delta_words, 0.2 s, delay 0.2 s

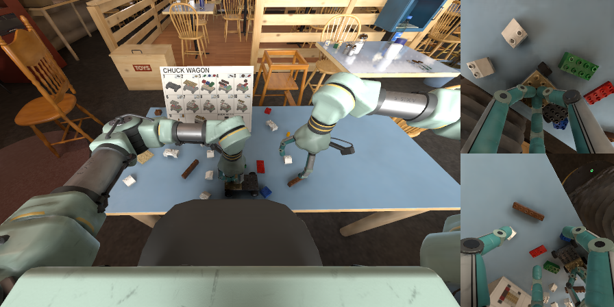R 229 420 302, 0 100 0, -91 0 -42, 93, tips 0 -54 146, 47 27 146, -48 27 147. L 5 510 285, 0 100 1, 24 -1 97, 0, tips 0 8 144, 8 -7 144, -5 -4 144. Base. Head 0 52. Camera 1281, 0 78 62, 100 0 0

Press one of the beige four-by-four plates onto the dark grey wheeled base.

R away 1 tipaway 0t500500501i500500500m500500500 L left 15 down 17 near 1 tipnear 1 tipleft 1 open 1t500499500i496504499m503502499 B500500500 E501500
